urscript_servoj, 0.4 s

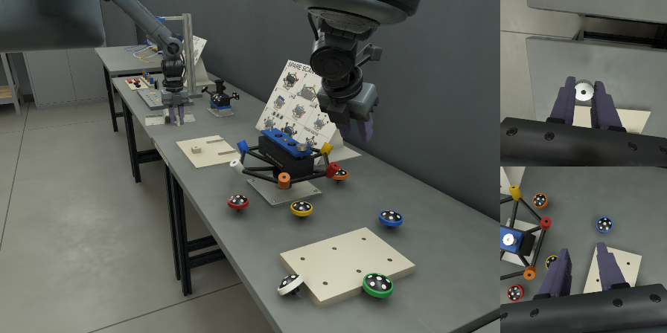R joints 78 56 -95 116 -46 -28 -70, 530 -185 266, 51 26 -82, 45 -89 0, 36. L joints 72 74 -121 72 -42 9 0, 340 633 62, 0 0 -100, 100 -5 0, 24. Torso joints 559. Base. Camera 53 -768 531, 35 83 -43, 92 -39 0
servoj([1.3683, 0.9801, -1.6503, 2.0182, -0.8112, -0.4873, -1.2183]) # right
rq_move(157) # right
servoj([1.2586, 1.2971, -2.1095, 1.2488, -0.7411, 0.1526, -0.0066]) # left
rq_move(189) # left
set_torso([0.559])
set_base([0.000, 0.000, 0.0000])

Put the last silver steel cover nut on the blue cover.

servoj([1.2922, 1.2990, -2.0051, 1.4493, -0.8649, 0.0008, 0.3544]) # left
rq_move(255) # left
set_base([0.000, 0.000, -0.0001])
